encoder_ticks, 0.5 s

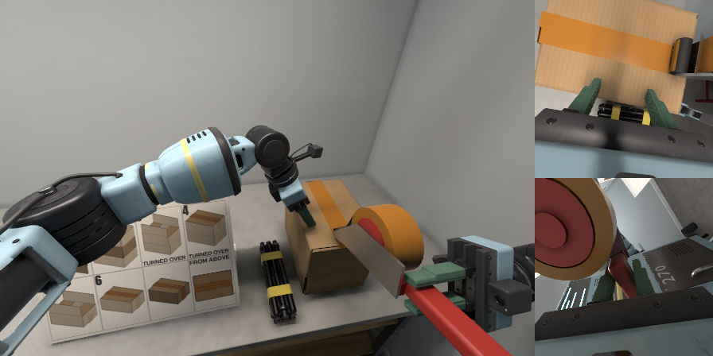R joints 27 53 1 124 143 -73 54, 328 -200 1079, -17 99 0, -49 -8 -87, 28. L joints 111 7 -81 72 91 -70 -18, 566 -95 1007, 9 -47 -88, -99 -14 -3, 70. Torso joints 432. Base. Head 0 34. Camera 187 0 1361, 83 0 -56, 0 -100 0
2360,2650,2063,3455,3674,1216,2666,28,3306,2130,1129,2870,3089,1253,1838,70,432,0,0,2048,2047,2438

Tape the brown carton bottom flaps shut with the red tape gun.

2335,2643,2042,3432,3654,1202,2651,0,3306,2128,1129,2867,3089,1252,1836,70,432,0,0,2048,2047,2439
